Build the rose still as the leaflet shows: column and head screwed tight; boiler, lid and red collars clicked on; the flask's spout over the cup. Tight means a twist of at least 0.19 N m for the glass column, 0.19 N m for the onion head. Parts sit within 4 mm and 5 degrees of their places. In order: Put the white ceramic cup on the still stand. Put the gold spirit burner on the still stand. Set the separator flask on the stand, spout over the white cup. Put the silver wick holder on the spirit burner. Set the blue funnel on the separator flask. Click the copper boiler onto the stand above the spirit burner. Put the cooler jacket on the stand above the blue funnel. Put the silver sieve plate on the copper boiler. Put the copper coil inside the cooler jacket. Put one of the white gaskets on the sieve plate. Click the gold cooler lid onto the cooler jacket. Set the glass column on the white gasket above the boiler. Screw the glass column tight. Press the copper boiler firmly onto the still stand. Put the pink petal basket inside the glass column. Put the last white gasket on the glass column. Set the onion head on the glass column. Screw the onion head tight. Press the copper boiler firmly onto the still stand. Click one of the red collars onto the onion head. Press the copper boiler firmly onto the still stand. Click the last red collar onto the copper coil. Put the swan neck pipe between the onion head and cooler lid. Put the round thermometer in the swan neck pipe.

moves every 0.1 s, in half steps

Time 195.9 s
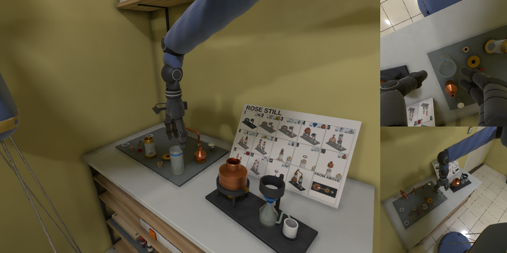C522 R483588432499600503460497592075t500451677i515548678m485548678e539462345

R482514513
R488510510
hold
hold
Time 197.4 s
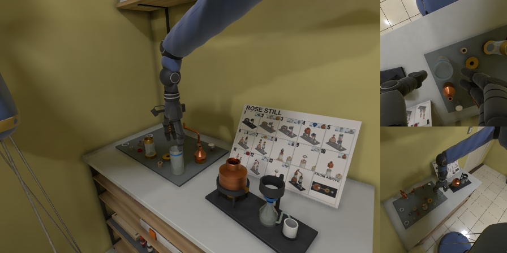C522 R481590433499600503460497592075t500451677i515548678m485548678e538464349

hold
R498498499
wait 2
R496504498
R496514498t500501500i500499500m500499500
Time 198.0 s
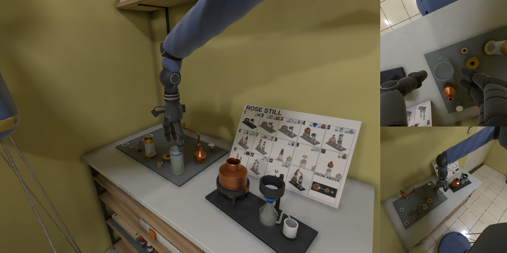C522 R481591433499600503460497592075t500451677i515548678m485548678e538464349

R496522498
R497528496t500503500i500497500m500497500
R497534496t500506500i500496500m500496500
R497536496t500503500i500497500m500497500
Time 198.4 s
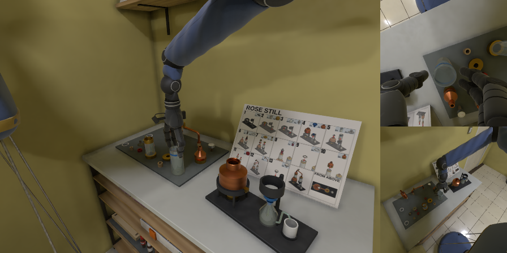C522 R481598432499600503460497592068t500455677i515545678m485545678e538468349

R496532498t500505500i500496500m500496500e497518501
R495524497t500511498i500491499m500491499
R496516500t500503500i500498500m500498500
R498510499t500498500m500499500
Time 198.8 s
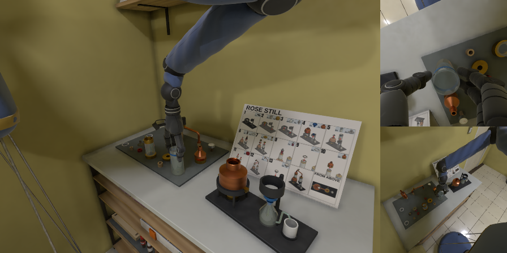C522 R481604432499600503460497592056t500461676i515540678m485540678e537472350

Rt500495501
Ri500501500
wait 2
Rt500505500i500495500m500495500
hold
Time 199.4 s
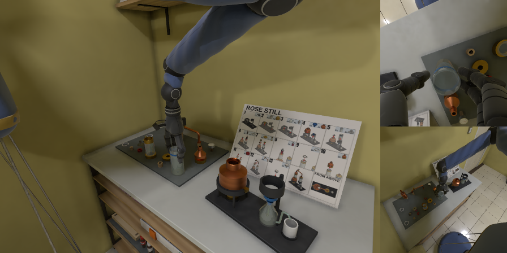C522 R481604432499600503460497592060t500458677i515541678m485540678e537472350

Rt500505500i500495500
Rt500505500i500495500m500495500
Rt500505500i500495500m500501500
Rt500505500i500495500
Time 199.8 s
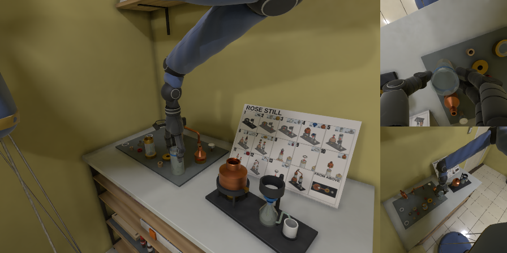C522 R481604432499600503460497592050t500464677i515536678m485536678e537472350

Rt500503499i500498499m500498499
Rt500508498i500493498m500493499
Rt500512496i500489497m500488498
Rt500513496i500488497
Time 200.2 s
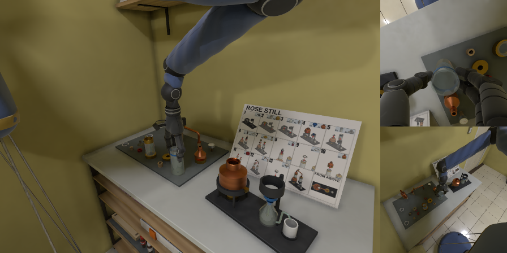C522 R481604432499600503460497592047t500466676i515535678m485535678e537472350

Rt500514496
Rm500490498
Ri500488498
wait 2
R497492501
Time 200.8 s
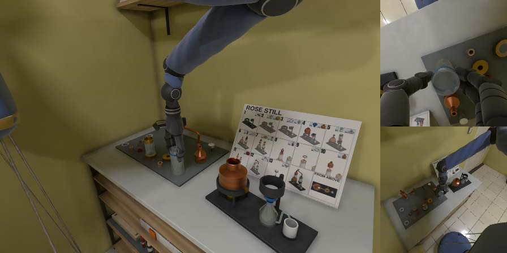C522 R481604432499600503460497592046t500466676i515534678m485535678e537472350

R497488501
R498478499
R499470497
R500458496
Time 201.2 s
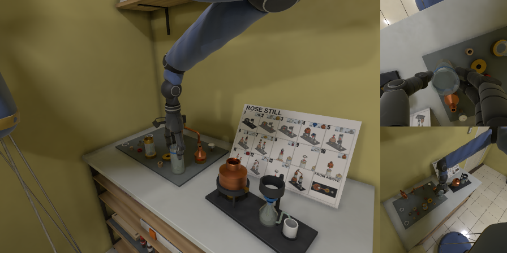C522 R482600432499600503460497592046t500466676i515534678m485535678e538470349

R499448493
R502440487e506462479
R506436479
R511436468
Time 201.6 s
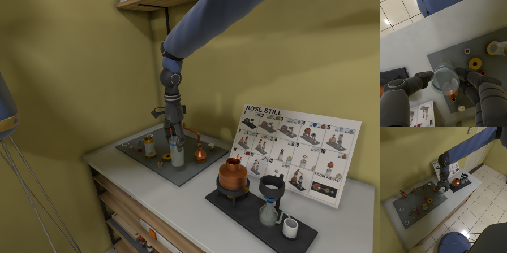C522 R483589429499600504460496592046t500466676i515534678m485535678e539463344

R517438457
R520444445
R523450436e503472417
R526456430
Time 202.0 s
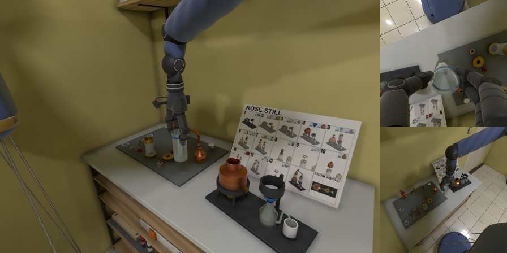C522 R487577418499600504460496592046t500466676i515534678m485535678e540456329

R529460427
R534466427
R538466427498498499500
R542468429498496499500e484488396
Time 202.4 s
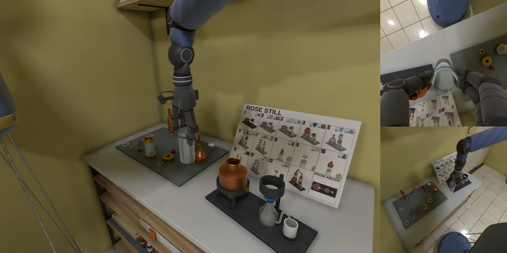C522 R495570402499600504460496591046t500466676i515534678m485535678e539453307

R544472430498494499500e480488401
R549478433498494499500e477496397
R552482434498494499500e475504403
R559486435498492499500e472506408
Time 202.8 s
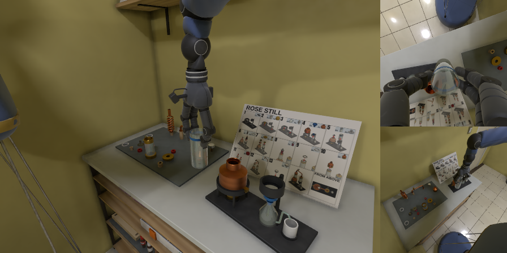C522 R506565388499600504456496590046t500466676i515534678m485535678e534452286

R559488435498492499500e469508413
R558488437498494499500e468508415
R558486437498494499500e468508420
R558484446500494500500e468506433
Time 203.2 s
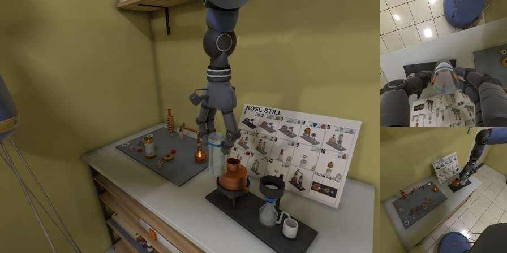C522 R519563374499600503451497587046t500466676i515534678m485535678e527453268

R557486452498494499500
R555488465
R559488476499498497500
R560492483
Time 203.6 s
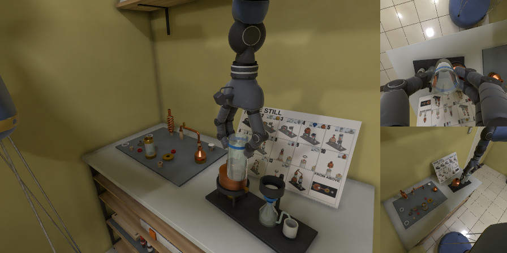C522 R532562366498600503448497585046t500466676i515534678m485535678e523454260

R557492488
R555492494
R553494497
R550498498
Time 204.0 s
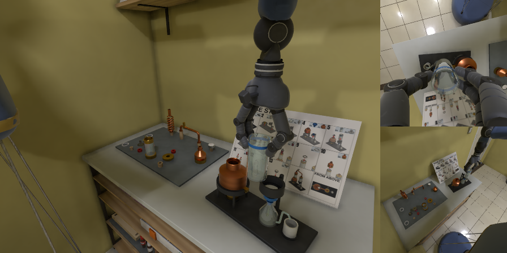C522 R545561364498600503448497585046t500466676i515534678m485535678e523454260

R546502498
R537506498
R527510500
R517510502
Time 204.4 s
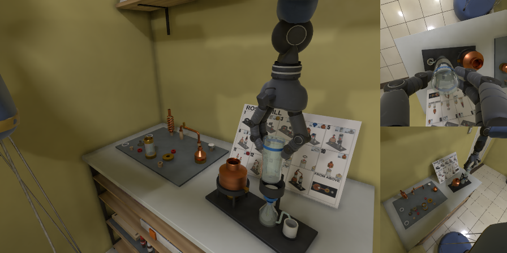C522 R554563364498600503448497585046t500466676i515534678m485535678e524454262

R508510502
R502506501
R498502499e500496500
R497498501
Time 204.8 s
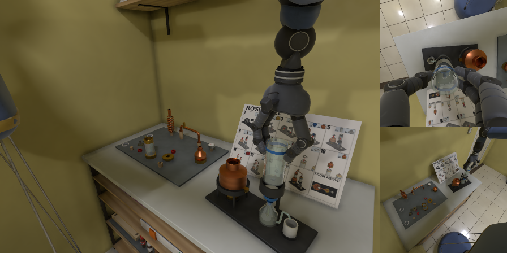C522 R556566364499600502448497585046t500466676i515534678m485535678e525454263

R497496501
hold
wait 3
R496496500
hold
